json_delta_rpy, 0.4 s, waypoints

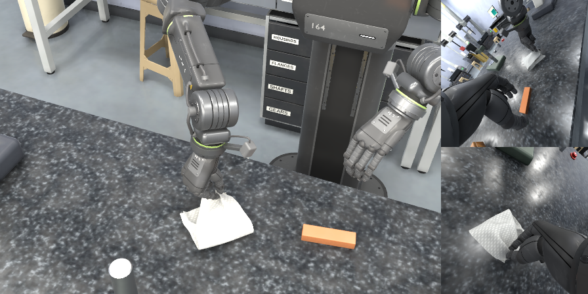R 615 -124 54, -40 23 -89, 77 -45 -46, 0, tips 12 32 105, 15 44 106, 5 38 53, -8 36 47, -18 35 42. L 521 128 148, 0 0 -100, -81 59 0, 49, tips 13 -8 104, 18 -70 105, 3 -70 105, -10 -70 102, -23 -72 92. Camera 1239 143 836, -66 -27 -70, -38 93 0

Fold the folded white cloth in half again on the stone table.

{"right": {"position": {"x": -2.8, "y": -4.4, "z": -10.6}, "rotation": {"roll": -0.9, "pitch": -1.2, "yaw": 0.0}, "thumb": {"thumb_x": 1.1, "thumb_y": 13.2, "thumb_z": -4.7}, "index": {"index_x": 0.6, "index_y": -10.1, "index_z": -3.7}, "middle": {"middle_x": 0.0, "middle_y": 0.0, "middle_z": 0.1}, "ring": {"ring_x": -0.5, "ring_y": -0.6, "ring_z": 0.5}, "little": {"little_x": 0.5, "little_y": -0.7, "little_z": 0.6}}, "left": {"rotation": {"roll": 0.1, "pitch": 0.0, "yaw": 0.0}, "thumb": {"thumb_x": 0.1, "thumb_y": -0.1, "thumb_z": 0.0}, "middle": {"middle_x": 0.0, "middle_y": -0.2, "middle_z": 0.0}, "ring": {"ring_x": -0.1, "ring_y": -0.2, "ring_z": 0.0}, "little": {"little_x": -0.2, "little_y": -0.1, "little_z": 0.4}}}
